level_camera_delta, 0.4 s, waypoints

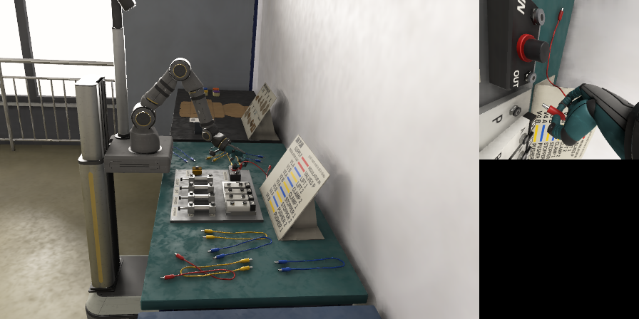R 50 729 1644, 29 59 -75, 94 0 35, 1, tips 15 29 89, 16 46 91, 5 38 53. Base. Camera 832, 2 39 92, 100 -6 0

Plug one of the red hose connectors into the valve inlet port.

R488526478477504492499t501509496i501492495m500500500 B500500500
